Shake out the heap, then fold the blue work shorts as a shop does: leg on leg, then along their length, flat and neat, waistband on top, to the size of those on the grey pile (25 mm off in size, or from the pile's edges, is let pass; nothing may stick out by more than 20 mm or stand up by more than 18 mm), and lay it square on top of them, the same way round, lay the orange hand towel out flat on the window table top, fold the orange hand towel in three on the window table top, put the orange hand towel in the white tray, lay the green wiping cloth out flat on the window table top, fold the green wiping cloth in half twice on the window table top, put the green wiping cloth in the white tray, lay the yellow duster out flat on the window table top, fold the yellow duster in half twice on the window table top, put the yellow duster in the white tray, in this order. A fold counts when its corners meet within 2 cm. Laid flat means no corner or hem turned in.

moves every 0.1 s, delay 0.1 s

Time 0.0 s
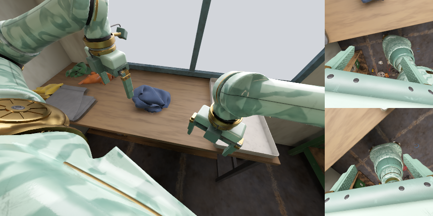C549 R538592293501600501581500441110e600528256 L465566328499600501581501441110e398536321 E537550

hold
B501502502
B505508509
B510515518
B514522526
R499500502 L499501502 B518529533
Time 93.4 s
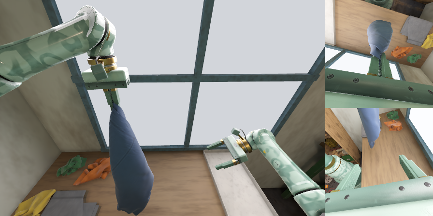C531 R559624340415552496495499600092e607595270 L464552333505600497400504496003e406522296 E500532

R493513499500500501500 L500498500501515501500e501496499
R493514498500500501500 L500498500501515501500e500494498
R492513498500500501500 L500497499501515501500
R492512499500500501500 L499497499501514501500
R491512499500500501500 L500497500501514500500e500500500
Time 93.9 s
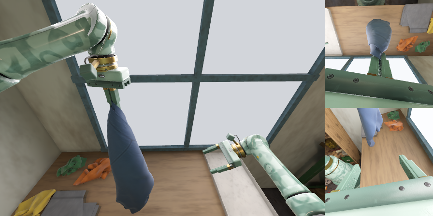C531 R555631339413550495495500600092e603599269 L464552333502600498403502524003e407520296 E500532

R493510499500501501500 L500497500501512500500
R495506499 L500497500501508501500
R498503499 L500498499501504501500e500497499
hold
hold
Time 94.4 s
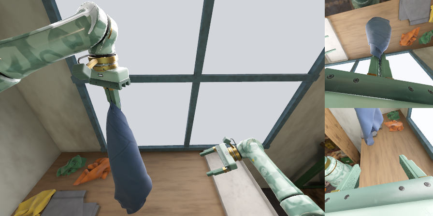C531 R552635339413549496495500600092e600601269 L464551333501600500408501538003e407520296 E500532

hold
hold
hold
hold
hold
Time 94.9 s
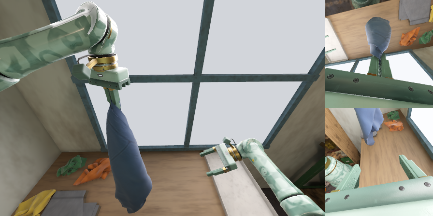C531 R553635339413549496495500600092e600601269 L464551333501600500408501538003e407520295 E500532

E500502
E505519
E511545
E517569
E519575
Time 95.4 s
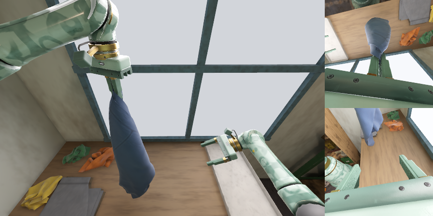C537 R555633339413549498498500600092e601598268 L467549335501600500409501541003e408518299 E501538

E515558
hold
hold
hold
hold
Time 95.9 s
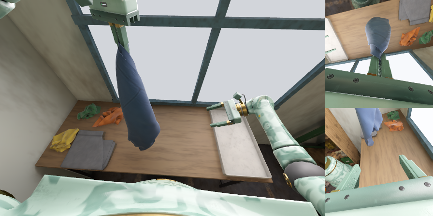C551 R562628338413549504504500600092e603594264 L473544341501600500411501546003e413513308 E505552

hold
hold
hold
hold
hold
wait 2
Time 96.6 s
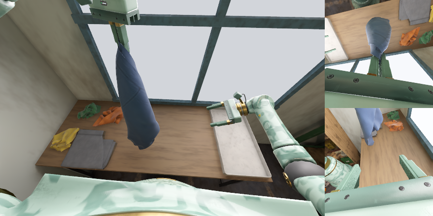C551 R562628338413549504504500600092e603594264 L474544341501600500411501546003e413513308 E505552

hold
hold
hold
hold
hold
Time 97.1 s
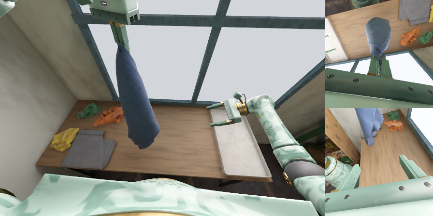C551 R562628338413549504504500600092e603594264 L474544341501600500411501546003e413513308 E505552

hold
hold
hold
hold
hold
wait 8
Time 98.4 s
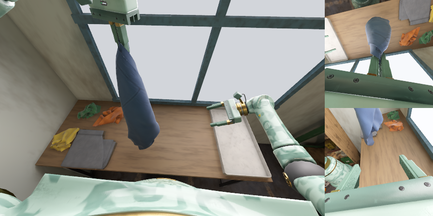C551 R562628338413549504504500600092e603594264 L474544341501600500411501546003e413513308 E505552

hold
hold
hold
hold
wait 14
R499499500 L500499499500503500500
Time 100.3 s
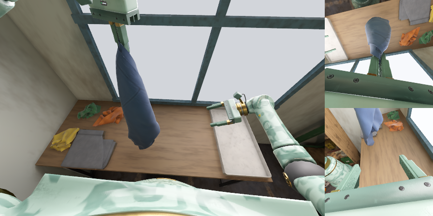C551 R562628338413549504504500600092e603594264 L474544341501600500411501546003e413513308 E505552

R497499501500499500500 L500499499500506500500e499497498
R495499501500499499500 L500499499500508500500
R493499501 L500499499500510500500
R492498501500499499500 L500499499500511500500
R492498502 L500499499499511500500e500500500
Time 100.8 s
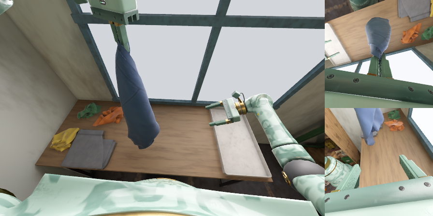C551 R560628339413550503504500600092e602594265 L474544341501600500417501556003e413512308 E505552

R493498502501499499500 L500499499499512500500e499497499
R493498501501499498500 L500499500500512500500e499496498
R493498500 L499500499500511500500
R493499501 L499499499500511500500
R492499501500499499500 L500498499500511500500
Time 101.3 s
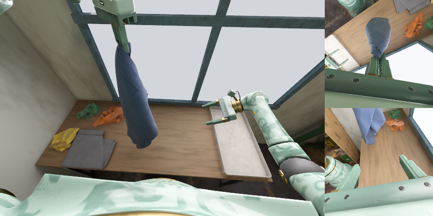C551 R556627340414552502502499600092e601594267 L474544341501600499431501572003e413512308 E505552

R492498501500499498500 L501499499500511500500e500499500
R492498501 L500499500500511500500
R492498501500499499500 L500498500500512500500e500498499
R492498501 L500499499500512500500
R493498502500499499500 L500499499500511500500
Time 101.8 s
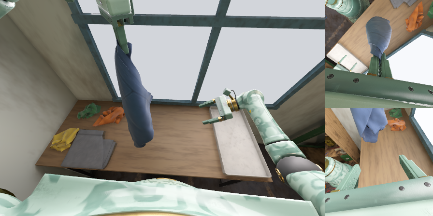C551 R552626341416554501500499600092e599594268 L474544341501600499448501585003e413513308 E505552

R494498502500500498500 L500499499500511500500e500499500
R493498502500500498500 L500499499500511500500
R493498501500499499500 L500498499500511500500e500498499
R493498500500499499500 L500499499500512500500
R493498501500499499500 L500498500500512500500
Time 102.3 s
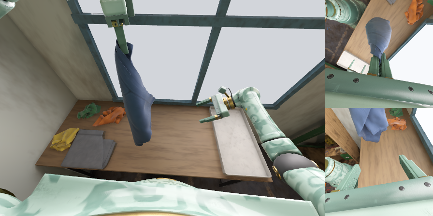C551 R549625342417556500499499600092e598594270 L474544341501600499467501594003e413513308 E505552

R493498501500499499500 L500499500500511501500
R493498502500499499500 L500499499500511501500
R492498502500499499500 L500498499500511500500
R492498502500499498500 L500498499500511500500
R492498502 L500499499500511500500
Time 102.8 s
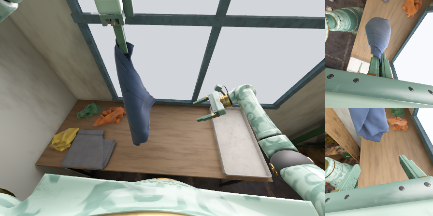C551 R545624343418557498497499600092e596593272 L474544341500600499488501599003e414514309 E505552

R493497502500500499500 L500499499500512500500
R493498501500499499500 L500499499500512500500
R493498501 L500499499500511500500
R493499501500499499500 L500499499500511500500
R494498501 L500499499500509501500
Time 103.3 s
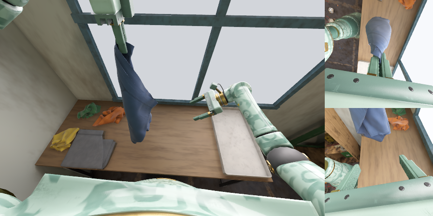C551 R541624344419559497496499600092e594593274 L474544341500600499509501600003e414516310 E505552

R495498501500500499500 L500498499500507501500
L500498499
hold
hold
hold
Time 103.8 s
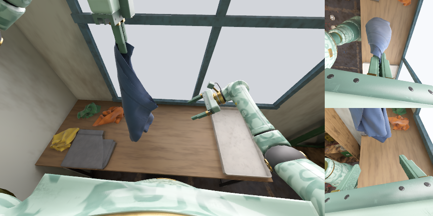C551 R539623345420560496495500600092e593592275 L474544340499600499519501598003e414517310 E505552

hold
hold
hold
hold
hold
hold
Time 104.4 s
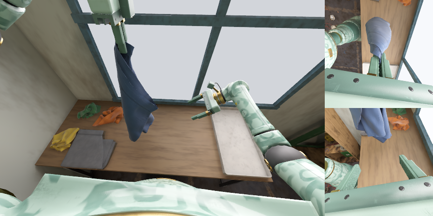C551 R539623345420560496495500600092e593592275 L474544340499600499519501598003e414517310 E505552

hold
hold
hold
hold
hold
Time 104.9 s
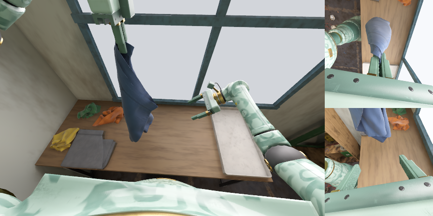C551 R539623345420560496495500600092e593592275 L474544340499600499519501598003e414517310 E505552

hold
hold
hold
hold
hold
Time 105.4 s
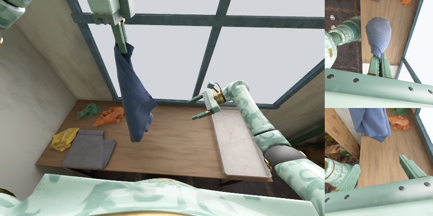C551 R539623345420560496495500600092e593592275 L474544340500600499519501598003e414517310 E505552

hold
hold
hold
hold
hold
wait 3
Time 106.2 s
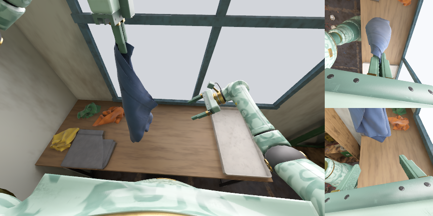C551 R539623345420560496495500600092e593592275 L474544340500600499519501598003e414517310 E505552

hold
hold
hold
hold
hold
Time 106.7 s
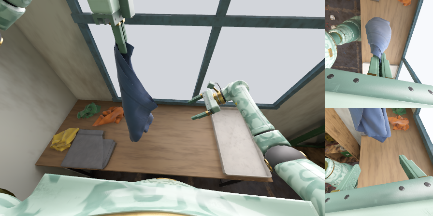C551 R539623345420560496495500600092e593592275 L474544340499600499519501598003e414517310 E505552

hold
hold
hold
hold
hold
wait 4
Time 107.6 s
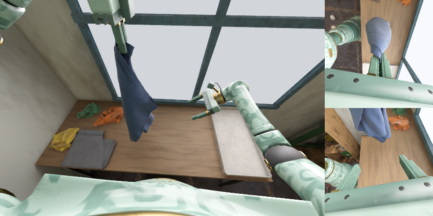C551 R539623345420560496495500600092e593592275 L474544340499600499519501598003e414517310 E505552

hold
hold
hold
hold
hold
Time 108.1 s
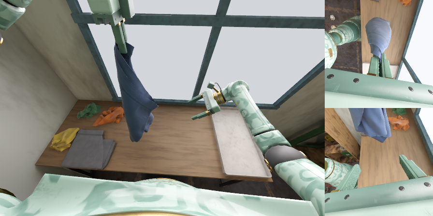C551 R539623345420560496495500600092e593592275 L474544340499600499519501598003e414517310 E505552

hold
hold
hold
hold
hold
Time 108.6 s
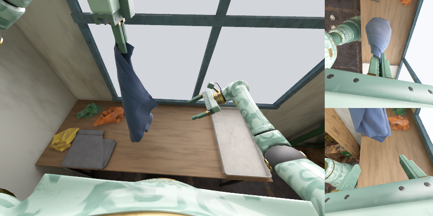C551 R539623345420560496495500600092e593592275 L474544340500600499519501598003e414517310 E505552

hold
R493495500500498501503
R485491501500496502495
R475486502500494503500
R469482502499493504495
R467479501499492504500
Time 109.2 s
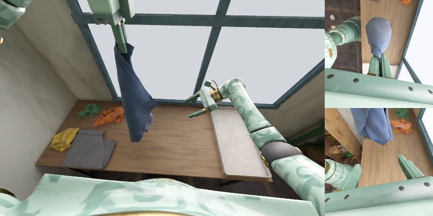C551 R533620345419558492490500599087e590591279 L474544340499600499519501598003e414517310 E505552

R468479500499491504496
R468478500499491505500e477491517
R467479500499492505495
R467479499499492505500
R469480499500492504500
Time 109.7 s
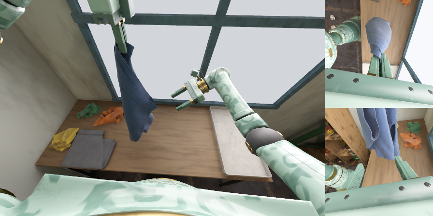C551 R515609346417551478475500597073e579586288 L474544340499600499519501598003e414517310 E505552

R475483500500494503500
R483488500500495503500
R491493500
R497497500500499500503
hold
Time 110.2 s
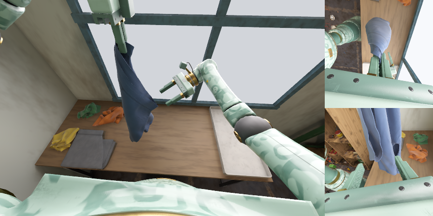C551 R503601346417546469464499593073e570580294 L474544340499600499519501598003e415517310 E505552

R501500499500501500495
hold
R500500499500500500500
hold
hold
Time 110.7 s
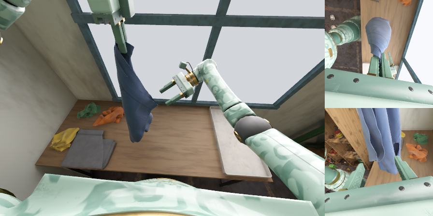C551 R503601346417546469465499594071e570580294 L474544340500600499519501598003e414517310 E505552

hold
R495501498
R490504496
R483508493
R477511491
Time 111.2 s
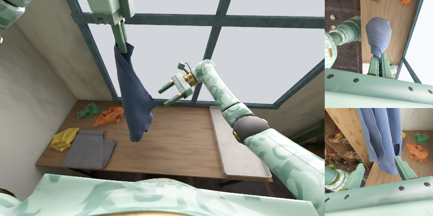C551 R501602345417546469464499593071e569581294 L474544340499600499519501598003e414517310 E505552

R476513490
R478512490
R483510492
R489507495
R495504497
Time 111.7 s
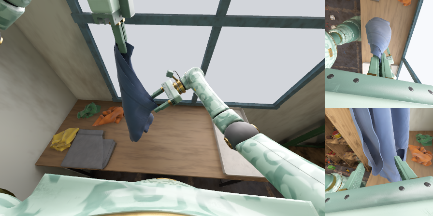C551 R490608341417546469464499593071e563585291 L474544340500600499519501598003e415517310 E505552

hold
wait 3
R500499500500500500471
hold
hold
R500500499
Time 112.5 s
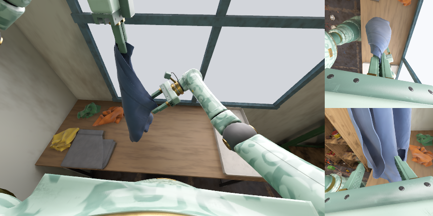C551 R489609340417546469465499593071e562585291 L474544340500600499519501598003e415517310 E505552

hold
hold
hold
hold
R500499499500500500471
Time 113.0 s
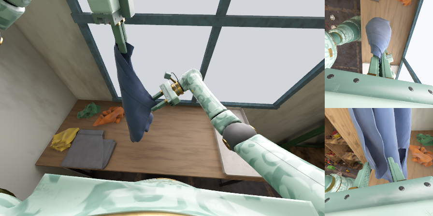C551 R489610340417546469464499593042e562585291 L474544340500600499519501598003e415517310 E505552

hold
hold
hold
R500500500500500500493
R500500500500500500493
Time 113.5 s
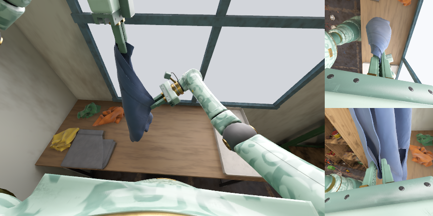C551 R489609340417546469465499593004e562585290 L474544340500600499519501598003e415517310 E505552

hold
hold
hold
hold
hold
hold
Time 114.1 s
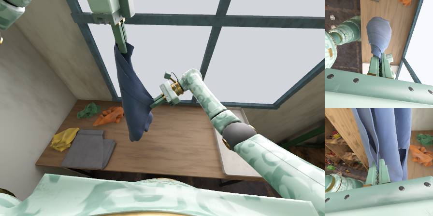C551 R488610340417546469464499593004e562585291 L474544340500600499519501598003e415517310 E505552

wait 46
R500499499500500500503
hold
R500500499500500500495
hold
hold
hold
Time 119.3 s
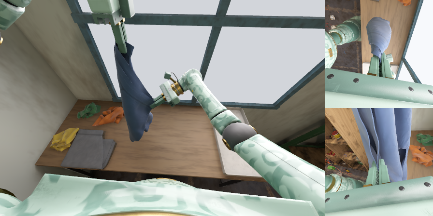C551 R488610340417546469465500593003e562585291 L474544340500600499519501598003e415517310 E505552

hold
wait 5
R503497499501501499500 L499500499501497500500
R506495499501501498500 L499501500501492500500
R509494500501501496500 L499501500500487500500
R512493501501502494500 L498501501500484500500
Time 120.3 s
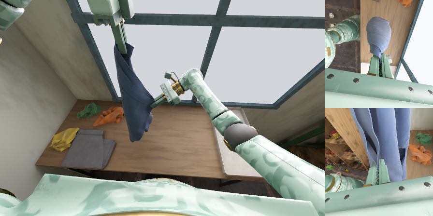C551 R490609340417547470465499594003e563586290 L474544341500600499513501599003e414517310 E505552

R513492500502502494500 L498502500500482500500
R512492499502502494500 L498502500500482500500
R511492499502502494500 L499501500500482500500
R512493500501502494500 L499501500500482500500
R512493501501502494500 L499502500500481500500
